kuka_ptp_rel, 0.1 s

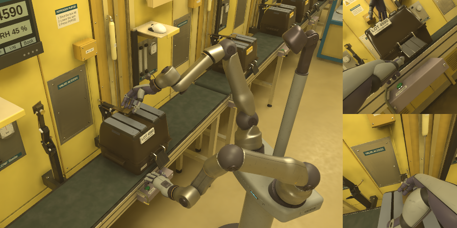R joints 3 8 116 -87 32 155, 579 -386 1078, 66 28 -70, 22 -96 -17, 79, tips 17 4 137, 27 99 138, 5 99 138, -16 99 133. L joints -19 65 109 -45 -45 -6, 536 -143 745, 20 -45 -87, -35 80 -49, 0, tips 71 -105 88, 27 -98 126, 5 -103 133, -16 -96 127. Camera 917 871 1940, -33 -75 -57, -92 39 2

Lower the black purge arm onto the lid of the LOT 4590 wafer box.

R: PTP_REL {A1 -0.20, A2 -0.07, A3 -0.27, A4 0.64, A5 0.19, A6 -0.62}
R: GRIP(78.8)
L: PTP_REL {A1 0.10, A2 0.32, A3 -0.14, A4 0.02, A5 -0.14, A6 -0.17}
L: GRIP(0.3)
